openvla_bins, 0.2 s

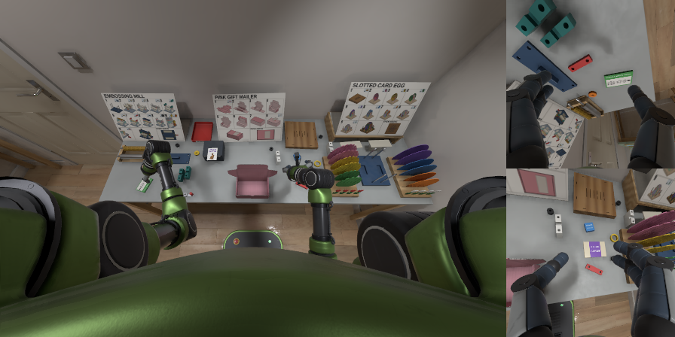R 213 -13 802, 25 -27 93, 95 -14 -29, 66, tips 0 -42 145, 12 41 146, -12 41 147. L -501 21 890, -27 24 93, -61 70 -36, 112, tips 0 65 146, 12 -64 147, -12 -64 147. Base. Head 0 64. Camera 951, 0 -43 -90

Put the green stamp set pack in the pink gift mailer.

128 128 128 128 128 128 133 128 128 128 128 128 128 128 128 128 87 129 125 119 136 98 228 128 128 128 128 128 128 128 128 128 128 128 128 128 128
